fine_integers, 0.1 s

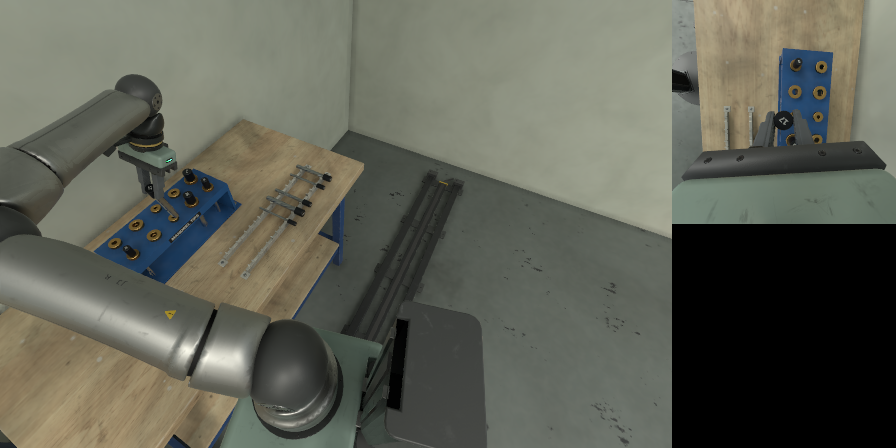R 490 -301 297, 19 28 -94, 98 -15 15, 24. Base. Camera -50 78 827, 14 -58 -80, -97 -24 0
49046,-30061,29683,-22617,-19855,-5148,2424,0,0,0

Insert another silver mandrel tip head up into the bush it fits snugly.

51261,-28868,30058,-23519,-17708,-5618,34,3,-4,-1
